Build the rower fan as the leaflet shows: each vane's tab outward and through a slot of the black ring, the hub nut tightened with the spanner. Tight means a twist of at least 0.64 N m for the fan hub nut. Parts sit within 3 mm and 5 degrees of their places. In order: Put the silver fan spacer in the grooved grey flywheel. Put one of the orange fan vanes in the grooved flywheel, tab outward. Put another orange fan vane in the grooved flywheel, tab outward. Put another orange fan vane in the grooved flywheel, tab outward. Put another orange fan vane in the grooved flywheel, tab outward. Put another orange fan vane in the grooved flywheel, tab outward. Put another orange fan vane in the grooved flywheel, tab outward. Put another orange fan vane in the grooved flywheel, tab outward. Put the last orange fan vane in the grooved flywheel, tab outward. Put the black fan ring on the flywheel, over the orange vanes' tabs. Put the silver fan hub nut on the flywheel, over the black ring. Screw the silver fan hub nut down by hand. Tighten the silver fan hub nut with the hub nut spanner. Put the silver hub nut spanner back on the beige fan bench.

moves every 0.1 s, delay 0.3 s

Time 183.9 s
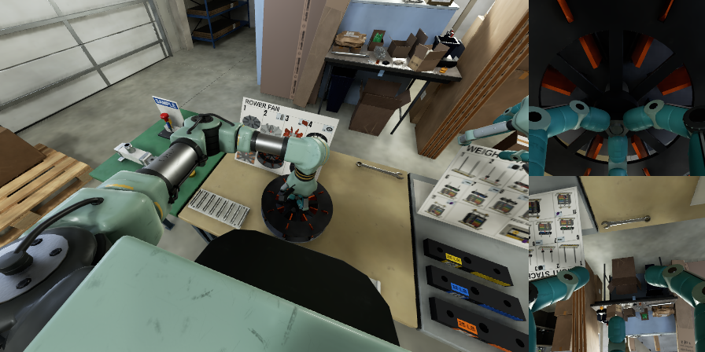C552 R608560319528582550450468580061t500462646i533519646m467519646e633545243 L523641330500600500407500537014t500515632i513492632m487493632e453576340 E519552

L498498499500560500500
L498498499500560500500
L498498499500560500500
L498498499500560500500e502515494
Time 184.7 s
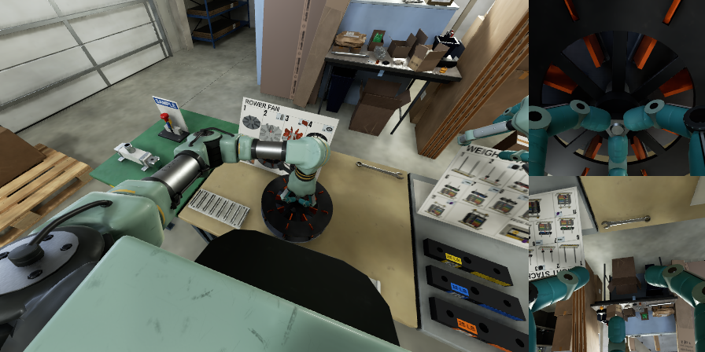C552 R608560319528582550450468580061t500462646i533519646m467519646e633544244 L523641330499600499534501594014t500516632i513492632m487493632e453586337 E519552

L498498499501557500500t500501500i500499500m499500500
L498498499500539500500t500502500i502499500m498499500
L499498499t500503500i503498500m497498500
L499498499500504500500t500504500i504498500m496497500
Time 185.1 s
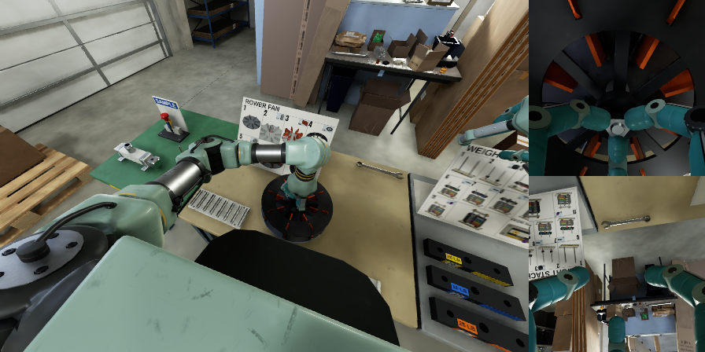C552 R608560319528582550450468580061t500462646i533519646m467519646e633544244 L523641330499600500590501545015t500517632i513492632m487494633e454591335 E519552

Lt500505500i505497500m495496500
Lt500503500
hold
L499497499
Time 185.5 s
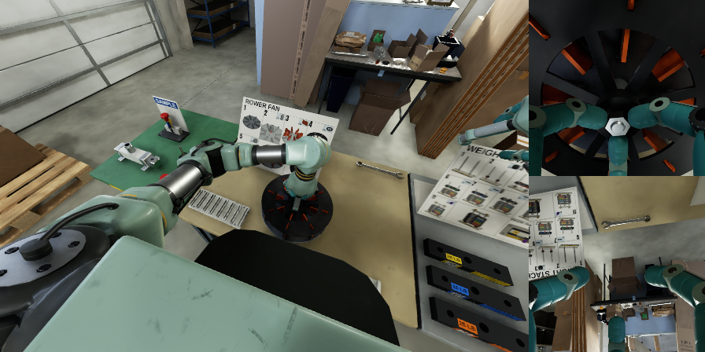C552 R608560319528582550450468580061t500462646i533519646m467519646e633544244 L523640330499600500598501521023t500521632i517490632m483492633e454593334 E519552

L497488500500499499500
L494476502500497497500
L484463508500491495500
L474456515500487492500
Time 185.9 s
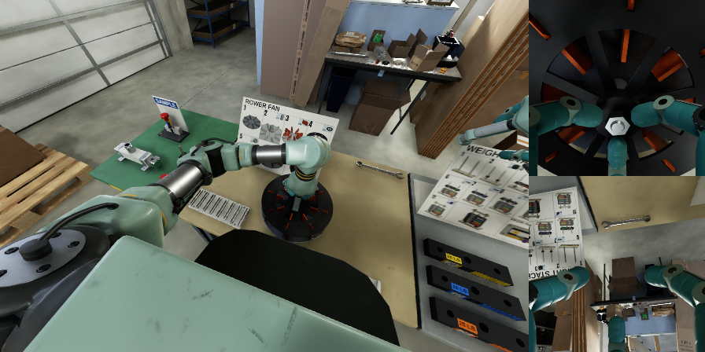C552 R608560319528582550450468580061t500462646i533519646m467519646e633544244 L523640330499600500598501521030t500523632i520489632m480489633e454593334 E519552

L466452520499484491500e455476510
L462453521499483490500e450477506
L461454522500483490500e450477503
L460455522501483490500e449476500
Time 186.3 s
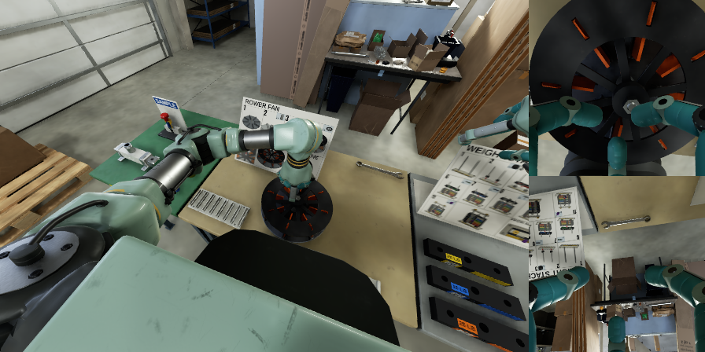C552 R608560319527582550450468580061t500462646i533519646m467519646e633544244 L517627334507600500594494533030t500523632i520489632m480489633e447585338 E519552

L460456522502483490500e450479496
L460455523502483490500
L460456523503483491500
L459457523503483491500
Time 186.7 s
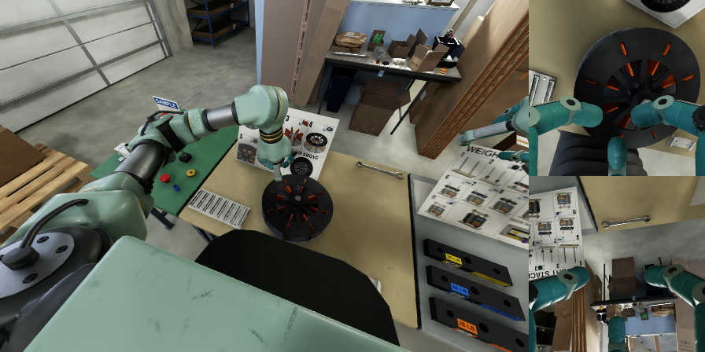C552 R609561319528582550450468580061t500462646i533519646m467519646e634545244 L502608343521598505582480554030t500523632i520489632m480489633e423574339 E519552

L459457522504483491500
L460457523505483491500
L460457522505483491500
L460457522505483492500
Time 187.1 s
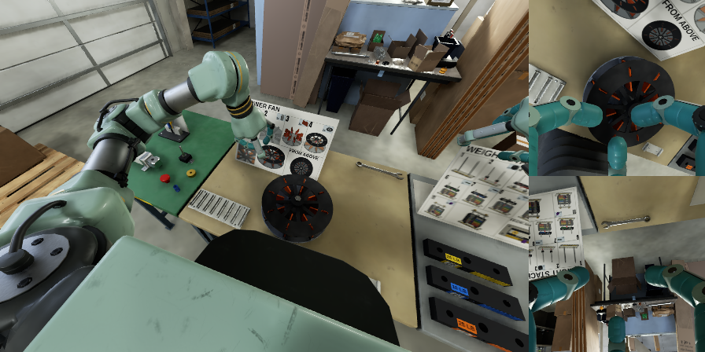C552 R609561319528582550450468580061t500462646i533519646m467519646e634545244 L488593352531594514565469570030t500523632i520489632m480489633e406566335 E519552

L460457522506483492500
L461457522506483492500
L463460521506484493500e479490486
L467462519506485494500
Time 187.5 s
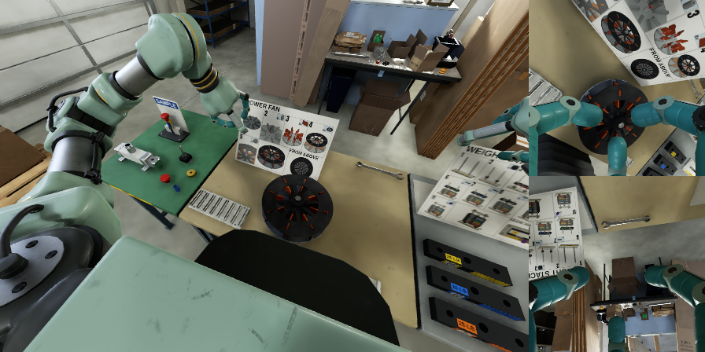C552 R609561319528582550450468580061t500462646i533519646m467519646e634545244 L475579360536590526547459578030t500523632i520488632m480489633e396560330 E519552

L474470515505488496500
L481476511505491497500
L489487505503495498500
hold
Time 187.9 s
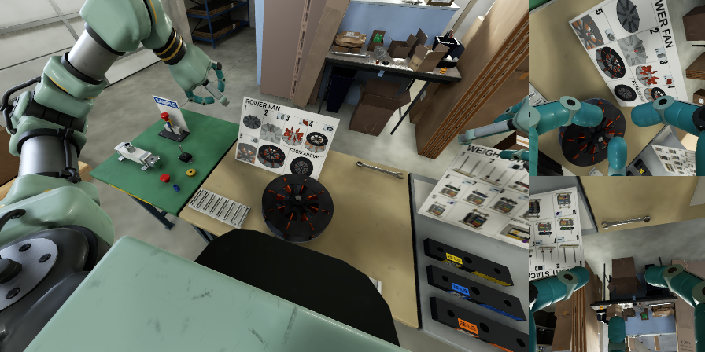C552 R609560319528582550450468580061t500462646i533519646m467519646e634544244 L461562370537583541525449582030t500523632i520489632m480489633e386553324 E519552

hold
hold
hold
hold
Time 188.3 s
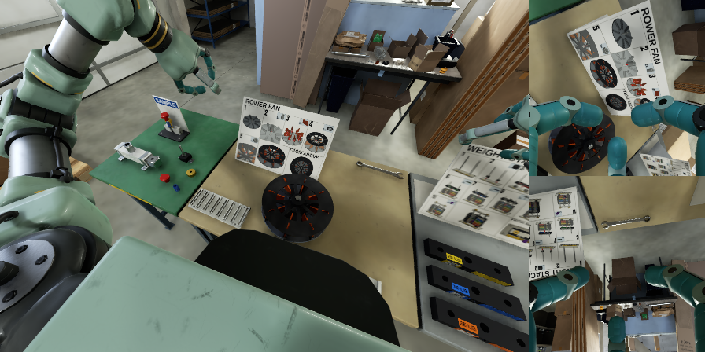C552 R609560319528582550450468580061t500462646i533519646m467519646e634544244 L458559371536582545520446582030t500523632i520488632m480489633e384552322 E519552

L501499498
hold
L501498498
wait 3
L500499499
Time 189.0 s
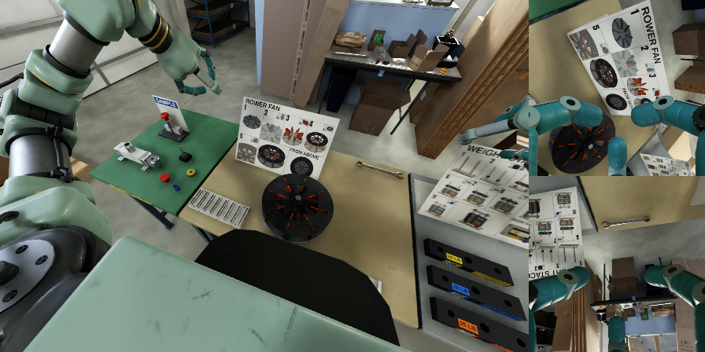C552 R609560319528582550450468580061t500462646i533519646m467519646e634544244 L458559371536582545520446582030t500523632i520488632m480489633e385552322 E519552

B499498505
B497496513
B494492523
B491489532
B489485542
B488483550
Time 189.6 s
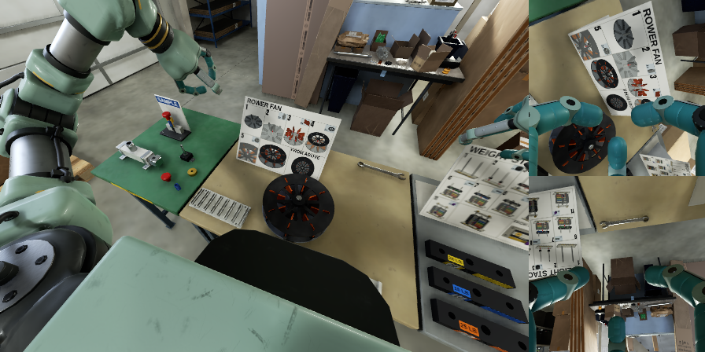C552 R609560319528582550450468580061t500462646i533519646m467519646e634544243 L459560371536582545520446582030t500523632i520488632m480489633e385552322 E519552

B486480558
B484478565
B483475571
B483473576
